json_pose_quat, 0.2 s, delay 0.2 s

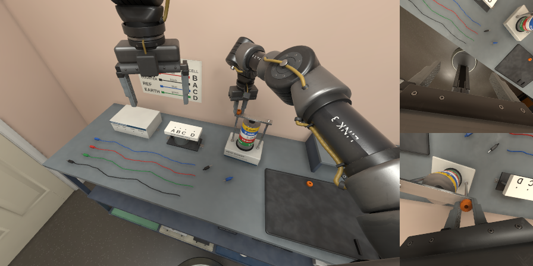R 703 -240 282, 0 0 -100, -3 100 0, 24. L 453 59 529, 0 0 -100, 0 -100 0, 110. Base. Camera 130 -8 741, 69 -6 -72, -9 -100 0
{"right": {"position": [0.703, -0.240, 0.282], "rotation": [0.001, 0.015, -1.000, -0.001], "gripper": 0.024}, "left": {"position": [0.453, 0.059, 0.529], "rotation": [0.001, -1.000, 0.000, 0.000], "gripper": 0.110}, "base": [0.000, 0.000, 0.000]}

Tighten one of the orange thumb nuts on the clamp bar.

{"right": {"position": [0.703, -0.240, 0.281], "rotation": [0.000, -0.479, -0.878, -0.001], "gripper": 0.014}, "left": {"position": [0.453, 0.060, 0.529]}}
